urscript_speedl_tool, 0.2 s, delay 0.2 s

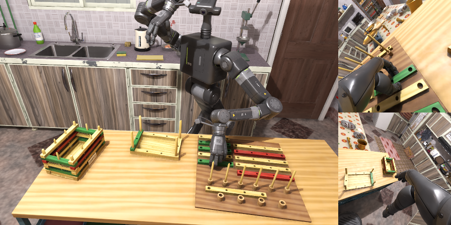R -34 304 1134, 0 100 0, -78 0 -63, 96, tips 15 -12 123, 21 106 124, 4 106 125, -13 107 122, -28 104 102. L 222 782 791, 0 100 0, 14 0 99, 23, tips 15 -28 125, 23 -65 126, 6 -66 125, -10 -40 66, -21 -39 60. Base. Camera 806, 1 54 84, 100 -2 0

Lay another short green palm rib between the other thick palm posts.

speedl(in_tool([0.000, 0.000, 0.000, 0.00, 0.00, 0.00]), a=5) # right
rq_move(0) # right
set_thumb([0.000, 0.000, 0.000]) # right
set_index([0.000, 0.000, 0.000]) # right
set_middle([0.000, 0.000, 0.000]) # right
set_ring([0.000, 0.000, 0.000]) # right
set_little([0.000, 0.000, 0.000]) # right
speedl(in_tool([0.000, 0.000, 0.000, 0.00, 0.00, 0.00]), a=5) # left
rq_move(243) # left
set_thumb([0.002, -0.017, -0.004]) # left
set_index([0.001, -0.006, -0.003]) # left
set_middle([0.000, -0.009, -0.004]) # left
set_ring([0.000, 0.000, 0.000]) # left
set_little([0.000, 0.000, 0.000]) # left
set_base([0.000, 0.000, 0.00])
